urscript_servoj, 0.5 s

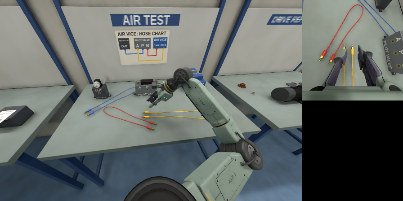R joints 54 77 -61 112 -74 89 -48, 681 105 118, 6 60 -80, 95 22 23, 30. Torso joints 594. Base. Head 11 40. Camera 239 17 513, 75 15 -64, 20 -98 0
servoj([0.9490, 1.3400, -1.0640, 1.9617, -1.2969, 1.5475, -0.8462])
rq_move(191)
set_torso([0.594])
set_base([0.000, 0.000, 0.0000])
set_head([0.1964, 0.6986])

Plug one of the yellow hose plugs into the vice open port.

servoj([0.9602, 1.3105, -1.1103, 1.9625, -1.3602, 1.5229, -0.8766])
set_base([0.000, 0.000, -0.0001])
set_head([0.1984, 0.6986])
